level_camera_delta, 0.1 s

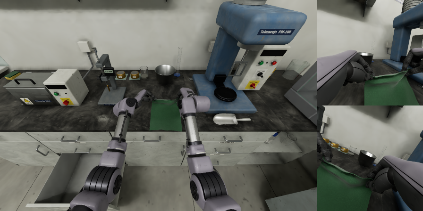R 122 520 560, -25 89 39, 0 -40 92, 0, tips 13 40 124, 21 50 125, 5 45 124, -12 43 55, -28 40 51. L -26 520 561, 75 60 26, -1 41 -91, 0, tips 11 -48 124, 21 -49 125, 5 -55 127, -12 -43 55, -28 -40 51. Base. Head 0 46. Camera 1449, 0 72 70, 100 0 0

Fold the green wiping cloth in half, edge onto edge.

R500507517504500500500t509543474i498475487m500481487r500500500l500500500 L500508517503499500500t511458473i498523487m500524484r500500500l500500500 B500500500
